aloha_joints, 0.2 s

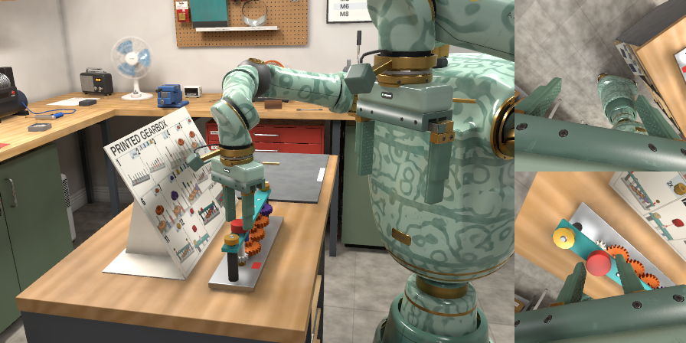R joints 113 15 -104 79 136 -99 80, 541 -54 114, 0 0 -100, 22 -98 0, 45. L joints 135 50 -101 90 164 -135 92, 486 305 295, 0 0 -100, 0 -100 0, 110. Torso joints 287. Base. Camera 894 716 490, -43 -84 -31, -88 47 -3
[2.363, 0.878, -1.768, 1.573, 2.858, -2.363, 1.599, 1.00, 1.980, 0.258, -1.820, 1.386, 2.366, -1.722, 1.391, 0.41, 0.287, 0.000, 0.000, 0.000]

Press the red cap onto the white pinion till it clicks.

[2.363, 0.878, -1.768, 1.574, 2.858, -2.363, 1.600, 1.00, 2.032, 0.261, -1.809, 1.384, 2.431, -1.771, 1.406, 0.41, 0.287, 0.000, 0.000, 0.000]
